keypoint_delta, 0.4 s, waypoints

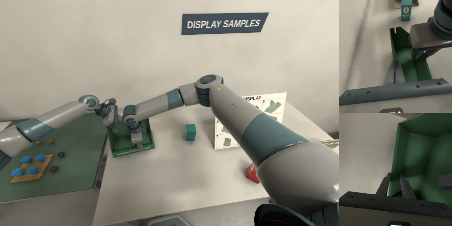R -165 653 384, 0 100 0, -25 0 97, 34. L -227 589 485, 56 82 15, 25 1 -97, 2. Base. Head -11 45. Camera 683, 0 71 71, 100 0 0

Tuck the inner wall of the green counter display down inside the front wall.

R501514500499499504501499495 L500500500499501502502502493 B500500500 E501500
